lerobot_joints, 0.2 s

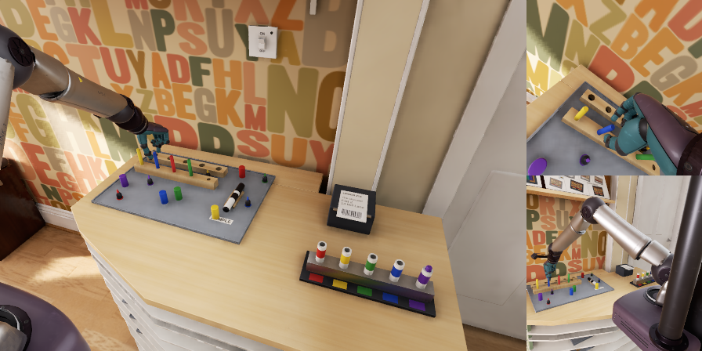R joints -26 61 -11 67 -12 19 34, 724 222 96, 0 1 -100, 100 1 0, 16, tips 15 25 124, 15 68 126, 6 43 74, -10 40 66, -21 40 59. Torso joints 705. Base. Camera 18 -400 643, 76 26 -59, 32 -95 0
{"j1.pos": -26.4, "j2.pos": 60.8, "j3.pos": -11.1, "j4.pos": 66.5, "j5.pos": -12.1, "j6.pos": 18.7, "j7.pos": 33.7, "grip.pos": 16, "thumb_x.pos": 14.8, "thumb_y.pos": 25.0, "thumb_z.pos": 124.3, "index_x.pos": 15.3, "index_y.pos": 68.3, "index_z.pos": 125.8, "middle_x.pos": 6.4, "middle_y.pos": 43.0, "middle_z.pos": 74.0, "ring_x.pos": -9.6, "ring_y.pos": 40.0, "ring_z.pos": 65.9, "little_x.pos": -21.0, "little_y.pos": 39.5, "little_z.pos": 59.3, "t1.pos": 705.3, "forward.pos": 0.0, "left.pos": 0.0, "turn_left.pos": 0.0}

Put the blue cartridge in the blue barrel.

{"j1.pos": -26.3, "j2.pos": 60.8, "j3.pos": -11.0, "j4.pos": 66.5, "j5.pos": -12.1, "j6.pos": 18.7, "j7.pos": 33.7, "grip.pos": 9, "thumb_x.pos": 14.8, "thumb_y.pos": 30.1, "thumb_z.pos": 124.3, "index_x.pos": 15.3, "index_y.pos": 62.2, "index_z.pos": 125.8, "middle_x.pos": 6.4, "middle_y.pos": 43.2, "middle_z.pos": 74.2, "ring_x.pos": -9.7, "ring_y.pos": 39.9, "ring_z.pos": 65.8, "little_x.pos": -20.7, "little_y.pos": 39.5, "little_z.pos": 59.3, "t1.pos": 705.3, "forward.pos": 0.0, "left.pos": -0.2, "turn_left.pos": 0.0}
